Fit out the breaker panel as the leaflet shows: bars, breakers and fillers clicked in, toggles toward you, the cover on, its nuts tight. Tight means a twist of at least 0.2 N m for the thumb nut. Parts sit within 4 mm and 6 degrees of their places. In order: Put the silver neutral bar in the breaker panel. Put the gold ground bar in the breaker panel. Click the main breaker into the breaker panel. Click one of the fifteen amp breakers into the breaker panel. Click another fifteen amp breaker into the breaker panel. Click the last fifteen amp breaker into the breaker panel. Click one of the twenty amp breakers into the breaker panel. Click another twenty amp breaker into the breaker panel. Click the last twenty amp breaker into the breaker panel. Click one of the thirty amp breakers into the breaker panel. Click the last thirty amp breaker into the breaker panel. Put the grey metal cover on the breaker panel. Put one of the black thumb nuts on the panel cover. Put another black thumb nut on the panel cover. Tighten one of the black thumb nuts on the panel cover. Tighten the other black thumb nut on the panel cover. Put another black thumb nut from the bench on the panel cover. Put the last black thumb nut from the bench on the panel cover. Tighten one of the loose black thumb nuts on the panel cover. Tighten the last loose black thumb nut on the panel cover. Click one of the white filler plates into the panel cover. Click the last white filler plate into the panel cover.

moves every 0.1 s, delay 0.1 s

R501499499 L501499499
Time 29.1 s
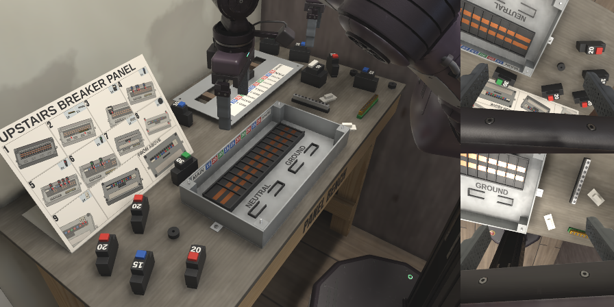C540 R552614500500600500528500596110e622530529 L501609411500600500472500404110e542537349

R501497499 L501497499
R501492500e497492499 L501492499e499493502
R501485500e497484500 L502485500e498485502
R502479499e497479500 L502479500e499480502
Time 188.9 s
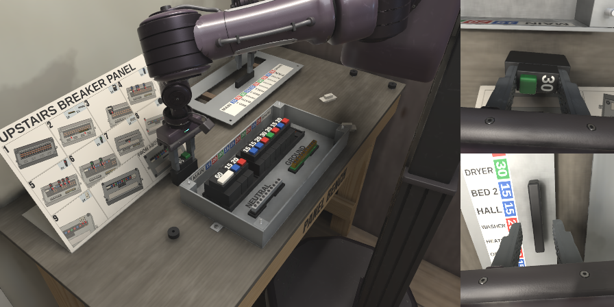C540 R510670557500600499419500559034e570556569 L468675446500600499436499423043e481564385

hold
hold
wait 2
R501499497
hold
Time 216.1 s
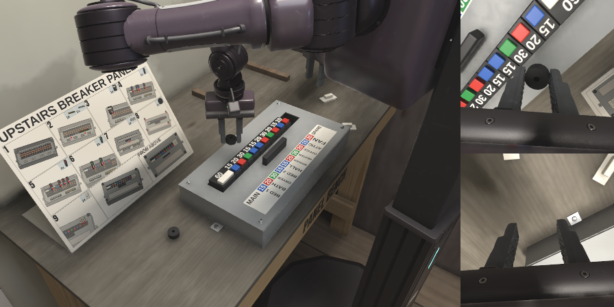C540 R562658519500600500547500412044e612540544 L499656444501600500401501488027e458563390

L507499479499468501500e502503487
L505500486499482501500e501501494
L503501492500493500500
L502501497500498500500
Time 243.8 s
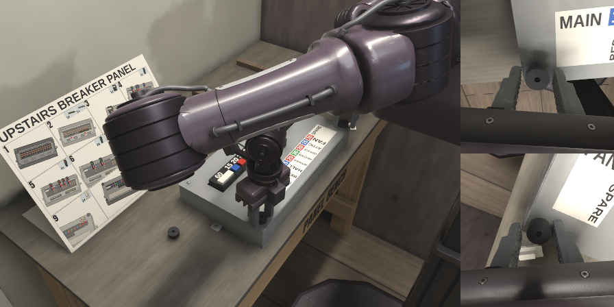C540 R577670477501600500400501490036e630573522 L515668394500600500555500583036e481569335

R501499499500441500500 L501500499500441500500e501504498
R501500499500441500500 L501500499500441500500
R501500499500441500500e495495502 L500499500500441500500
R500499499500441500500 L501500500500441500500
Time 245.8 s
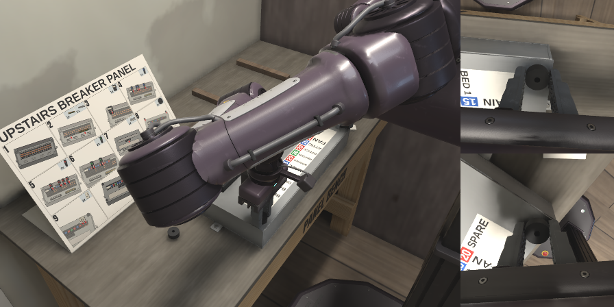C540 R577669477500600500600500500026e626568523 L515668393500600500436500423026e484575331

R504500500500558499500 L501501500500557500500
R504500501500560500500e503501499 L501501500500559500500
R504500500500560500500 L501501500500559500500
R505500500500560499500 L501501500500559500500e497495505
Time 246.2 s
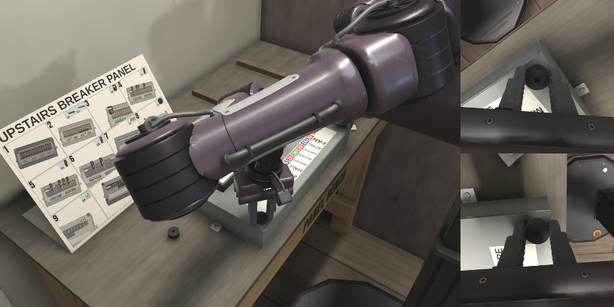C540 R577670477500600500566500424026e627570523 L515668394500600500400500497026e483574332

R505500500500560499500 L502501500500559501500
R505500500500560499500 L501501500500559501500
R505500499500560499500 L501501501500560501500e496495505
R505500499500560499500 L501501501500560501500
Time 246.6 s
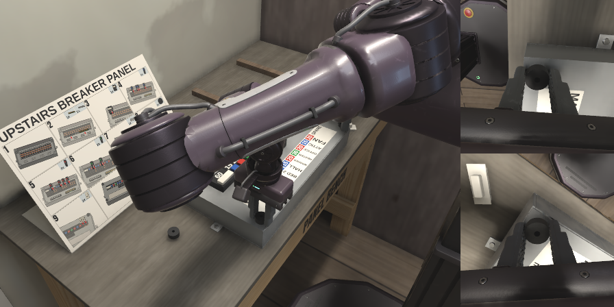C540 R576670477500600500482500402026e629571522 L515668394500600500435500576026e482571333

R505500498500560499500 L501501501500559501500
R505500498500560499500e500502500 L501501500500559500500
R504500498500560500500e500501500 L501501500500559500500
R504500498500559500500 L501501500500559500500
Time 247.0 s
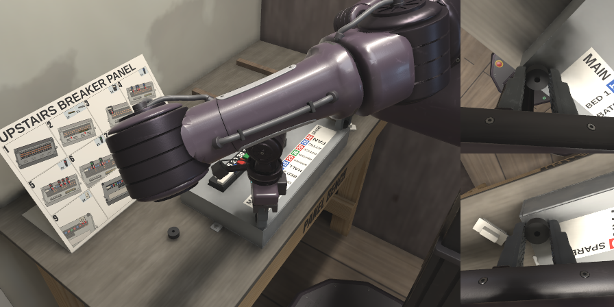C540 R576670478500600500418500443026e629572522 L515668394500600500508500600026e481570334

R503500498499560499500 L501501500500560500500e497494508
R503500498499560500500 L501501500500559500500
R503500499500560500500 L501502500500559501500
R503500499500560500500 L501502500500559501500e497496507
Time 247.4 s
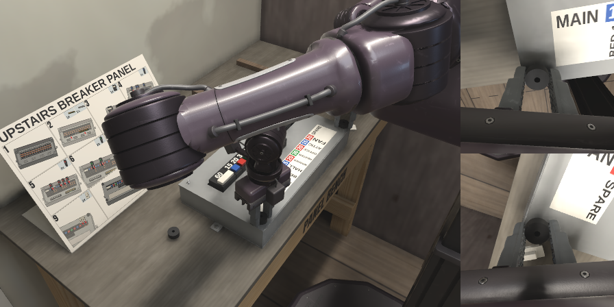C540 R576670478500600500404500529026e631574521 L515668394500600500583500556026e480567336

R503500499500560500500 L501502500500560500500
R503500499500560500500 L501501500500559500500
R502500499500560500500e500501500 L501501500500559500500e497492508
R502500499500560500500 L501501500500560500500
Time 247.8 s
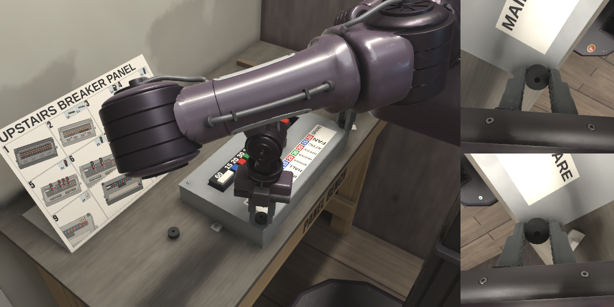C540 R576670478500600500463500593026e632575521 L515668393500600501596500470026e479565338

R502500500500560500500 L501501500500559500500
R502500500500556500515 L501501500500555501515
R502500500500535500510 L501501500500535501510
R502500500500513500500 L501501500500513500500
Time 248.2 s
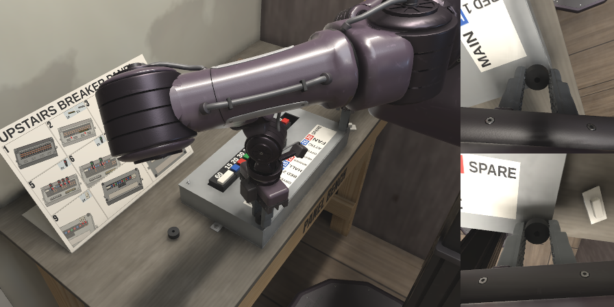C540 R577670478500600500552500585026e632577520 L515668393500600500533500405026e478562341

hold
hold
R501500500
R501500500500496500500 L500499499500495500500
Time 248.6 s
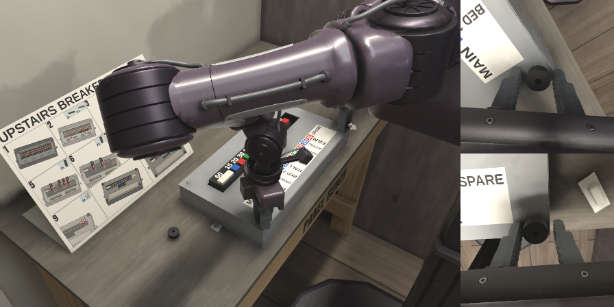C540 R577670478500600500557500582036e633576520 L515669394500600500528500404036e478562341

R501500500500475500500 L500500499500475500500e500501500
R500499500500453500500e496497502 L500500499500453500500
R500499499500443500500 L500500499500443500500
R500499499500441500500 L500500499500441500500
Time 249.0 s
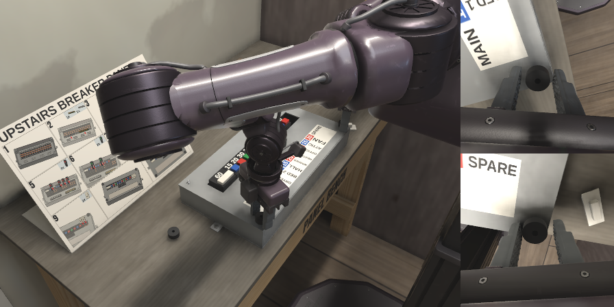C540 R577670478500600500523500597036e632576520 L515669393500600500561500421036e478563340

R501500499500441500500 L501500499500441500500
R501500499500441500500e497495502 L501500500501441500500e501506496
R501499499500441500500 L501500500501441500500
R500499499500441500500 L501499500500441500500
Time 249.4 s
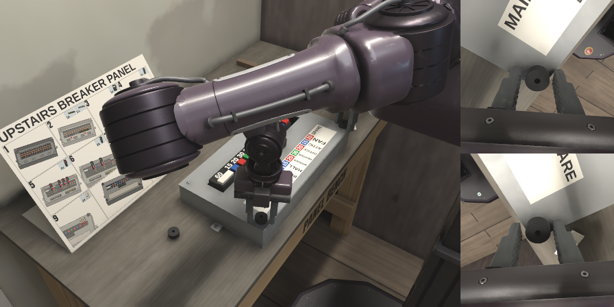C540 R577670478500600500439500579036e631575521 L515669394500600501600500498036e480566337

R500499498500441500500 L501500499500441500500
R501500499500441500500 L501500499500441500500e502505498
R501500499500441500500 L501499499500441500500
R500500499500441500500e495496502 L501499499500441500500
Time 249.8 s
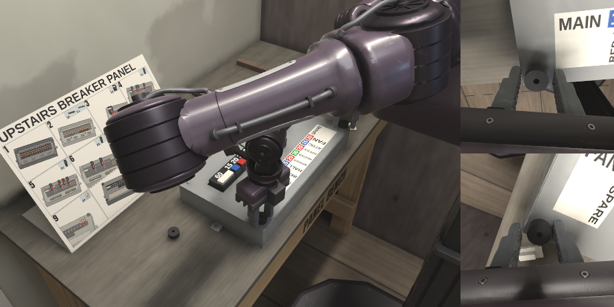C540 R577670477501600500400501501036e630574521 L515669394500600501564500577036e481569335

R500500499500441500500 L501499499500441500500
R500500500500441500500 L501500499500441500500e501504499
R501499499499441500500 L501500499500441500500
R501498499499441500500 L501499500501441500500
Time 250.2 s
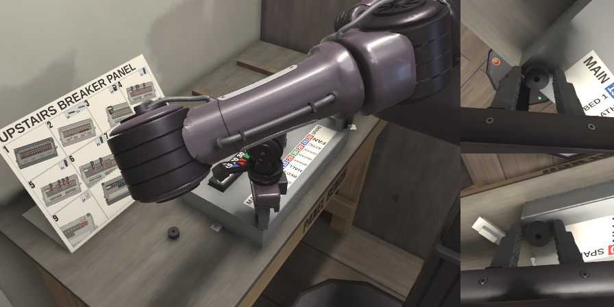C540 R577670477501600500437501423036e629572522 L515669394499600500480500598036e482571334

R501499500500441500500e495495502 L501499499501441500500
R501499500500441500500 L501500498500441500500
R501499500500441500500 L501500499500441499500e501502501
R502500499500441500500 L500499500500441499500
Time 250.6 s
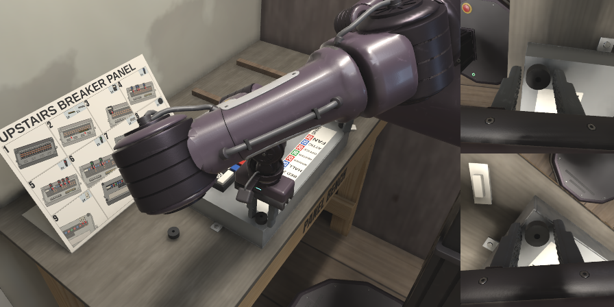C540 R577670477501600500521500402036e628570523 L515669394499600500411499546036e483573332

R501500499500441500500 L500500500500441500500
R501499499500441500500 L501501500500441500500
R500499499500441500500e495495502 L500500499500441500500
R500500499500446500464 L500499499500445500464
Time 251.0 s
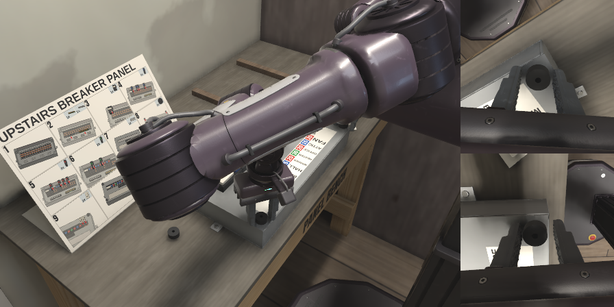C540 R577670478500600501590500455036e627569523 L515669394500600500409500459036e484575331

R501501500500466500500 L501499499501466500500
hold
R501500499500498500500 L501500500500498500500
L501500500
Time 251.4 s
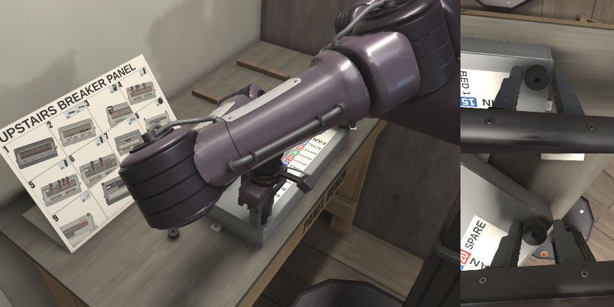C540 R577670478500600501600500506035e626568523 L515669393500600501442500419028e485576330

hold
hold
hold
R503499499500525499500 L501500500500526500500e497496504
R504499499500550499500 L501500500500550500500
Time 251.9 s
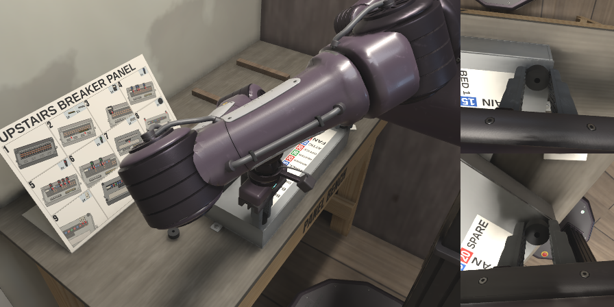C540 R577670478500600501600500502025e626568523 L515669393500600500438500421025e485576330

R504499499500559500500 L500500500500558501500
R504499499500560500500 L500500500500559501500
R504499499500560500500e502501500 L501500500500559501500e496495506
R504499500500560500500 L501500500500559501500
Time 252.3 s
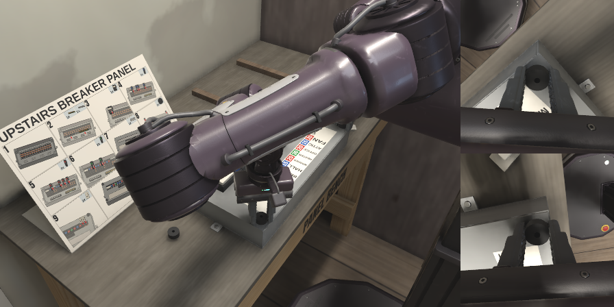C540 R577670478500600501566501425025e627570523 L515669394500600500400500497025e484574331

R504499500500560500500 L501500500500559501500
R504499500500560500500 L501500500500559501500
R504499499500560499500 L501500500500559501500e497496505
R504499499500560499500 L501500500500559501500
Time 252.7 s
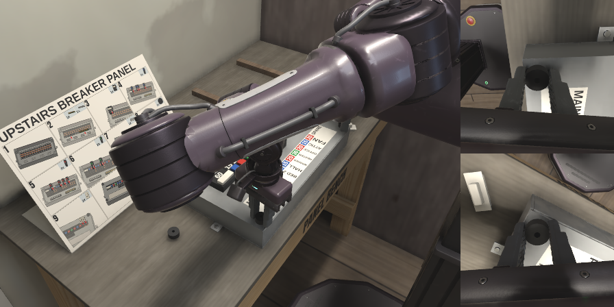C540 R577670477500600500482500402025e629571522 L515669394500600500435500576025e483572332

R504499499500560499500 L502500500500559501500
R504499500500560500500e501501500 L502500500501559501500e498493505
R502499500501560500500 L502500500501560500500
R502500501500560500500 L502500500500560500500
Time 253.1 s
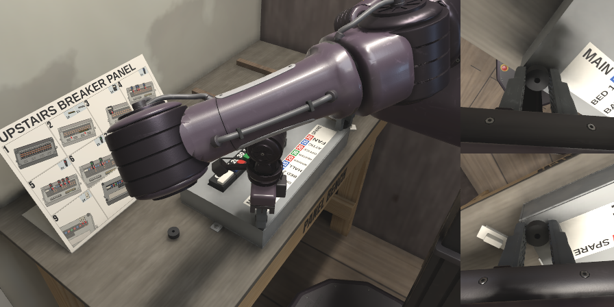C540 R577670477500600500412500452024e630572522 L515669394499600501519500598025e481570335

R503500501500560500500 L502500500500559500500
R503500501500560499500 L502501500500558500500e497494506
R503499501500560499500 L502501500500559500500
R504499501500559500500 L501501499500559500500
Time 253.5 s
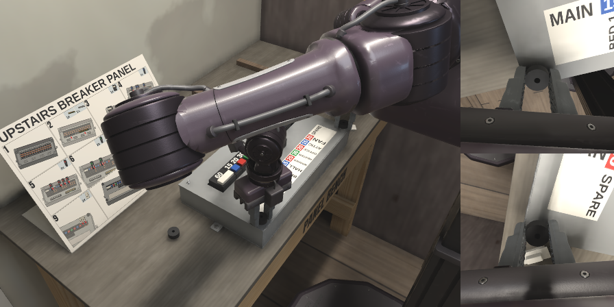C540 R576670477500600500408500540024e631574521 L515669394500600501589500546025e480568336

R504499501500559500500e501500499 L501501499500559501500
R504500501500560499500e499500500 L501501500500559501500
R504500501500560499500 L501501500500559501500
R505500501500560499500 L501501500500559501500e496492508
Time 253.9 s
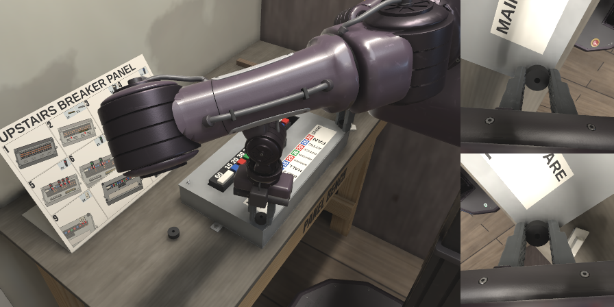C540 R576670478499600500484500599024e632575521 L515669393500600501587500450025e479565338

R505500500500559499500 L501501500500560501500
R505500500500555499515 L501501500500555501515
R505500499500535499512 L501501500500534501511
R504500499500513499500 L501501500500512501500
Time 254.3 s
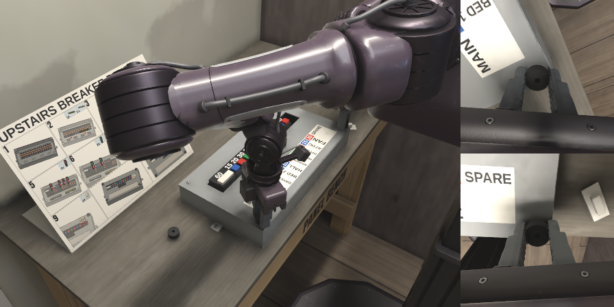C540 R576670478499600500555500584024e633577520 L515669393500600501530500405026e478562341

hold
hold
hold
R500500500500496500500 L500500500500496500500
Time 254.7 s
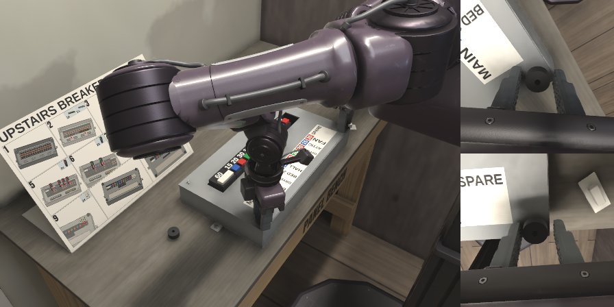C540 R577670478500600500557500582036e633577520 L515669393500600501528501404036e478562341

R500500500500475500500 L499500500500475499500
R501499499500453500500e496496502 L500499500500453499500
R501499499500443500500 L500499499500443500500e502505497
R500499499500441500500 L500499499500441500500
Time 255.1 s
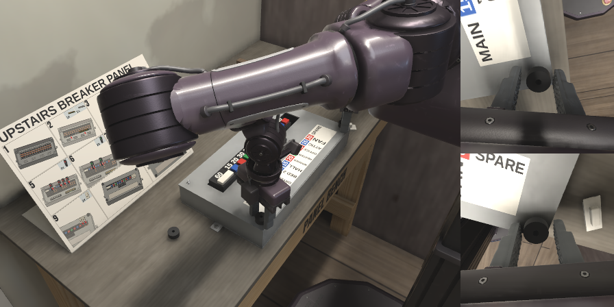C540 R577670478500600500512500599036e632576520 L515669394501600500569500428036e479563340

R501499499500441500500 L501499499500441500500
R501499499500441500500 L501500498500441500500
R500500500500441500500 L501500499500441500500e502506496
R500500499500441500500 L501499499500441500500
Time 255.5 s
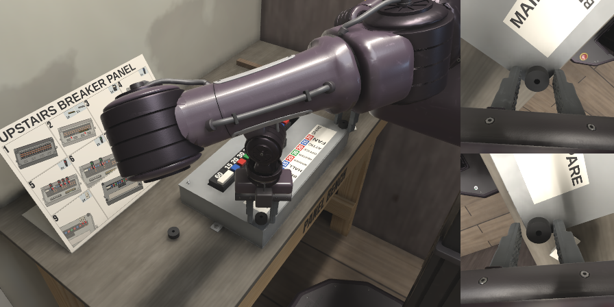C540 R577670477500600500423500563036e631575521 L515669394500600500598500520036e480567337

R501500499500441500500e495496502 L500499500500441500500
R501500499500441500500 L501500499500441500500
R501499499500441500500 L500500499500441500500e502504498
R502499499500441500500 L501499499500441500500
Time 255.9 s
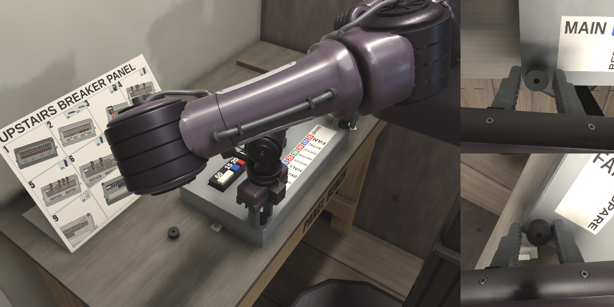C540 R577670477501600500400501491036e630573522 L515669394500600501555500583036e481569335

R501499500500441500500 L501499500500441500500
R501500500500441500500 L501500500500441500500
R501500499500441500500e496495502 L501500499500441500500e501503499
R501499499500441500500 L501500499500441500500
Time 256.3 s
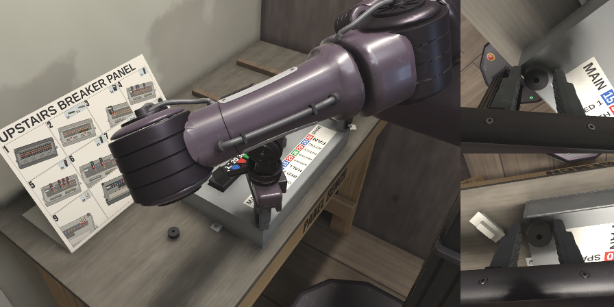C540 R577670477501600500445501416036e629572522 L515669394500600500470500595036e482571333

R500499499499441500500 L500500499500441500500
R501500499499440500500 L500500499500440500500
R501500500500441500500 L501499499500441500500e501503499
R501499500500441500500 L501499500500441500500
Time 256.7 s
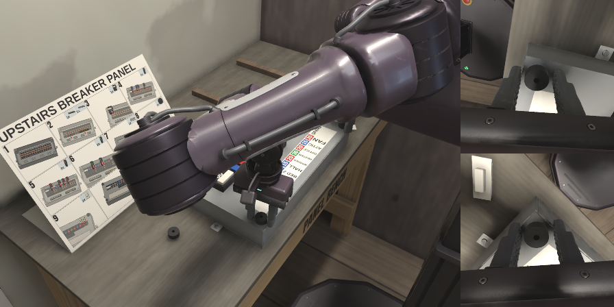C540 R578670477501600500542500409036e628571523 L515669394500600500403500525036e483573332

R500499500500441500500e494495502 L501499500500441500500
R500500500500441500500 L501500499500441500500
R500500500500441500500 L500500499501441500500
R501499499500445500464 L500500499501445500464
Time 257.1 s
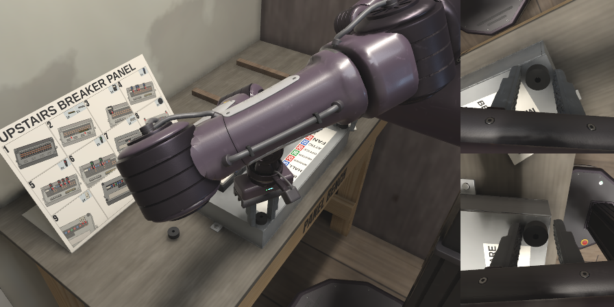C540 R577670478500600501594500465036e627569523 L515669394500600500414500449036e484575331

R501499499500466500500 L501500499500466500500e499500500
R501500499500488500500 L501500499500488500500
R501500500
hold
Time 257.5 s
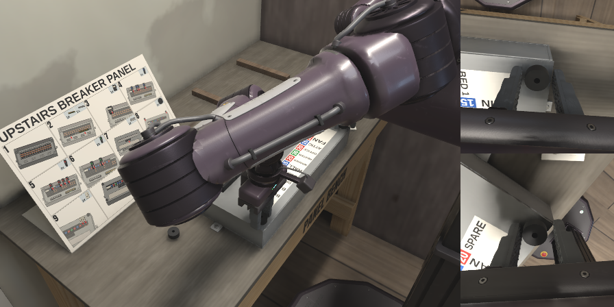C540 R577670478500600501600500507031e626568523 L515669393500600500442500418027e484576331

hold
R504499499500504499500 L501499499500505500500
R503499498500525499500 L501499499500525500500
R503500498500548500500e499501500 L501499499500547500500
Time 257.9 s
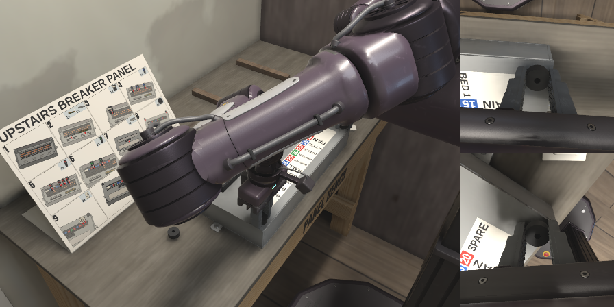C540 R577670478500600501600500491024e626569523 L515669394500600500430500429024e484576330

R503500498500558500500 L501499499500557500500
R503500498500559500500 L501499499500559501500
R503500498500560500500 L501499499500559501500e496493506
R503500498500560500500 L501499499500559501500
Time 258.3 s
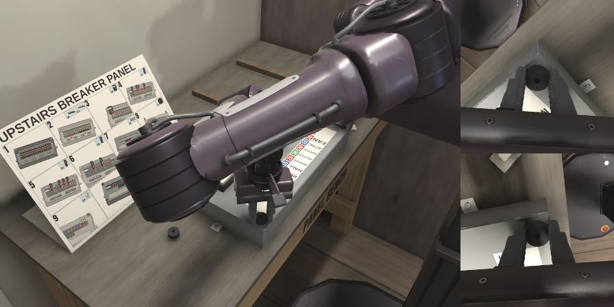C540 R577670478500600501566500425024e627570523 L515669394500600500400500497024e484575331

R503500499500560500500 L500500499500559501500
R503500499500560500500 L500500500500559501500
R502500499500560500500 L500500500500559501500
R502500499500560500500e501501500 L500500500500559501500e496495506
